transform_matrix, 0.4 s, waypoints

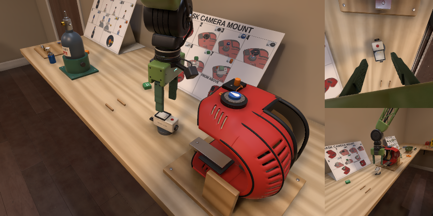R 861 -24 104, 0 0 -100, -99 13 0, 62. Camera 382 -217 462, 74 32 -59, 40 -92 1
matrix: -0.132 -0.991 0.001 0.861 -0.991 0.132 0.004 -0.024 -0.004 0.000 -1.000 0.104; gripper: 0.062

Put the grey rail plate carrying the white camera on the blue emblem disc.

matrix: -0.201 -0.980 0.005 0.861 -0.980 0.201 0.001 -0.024 -0.002 -0.005 -1.000 0.009
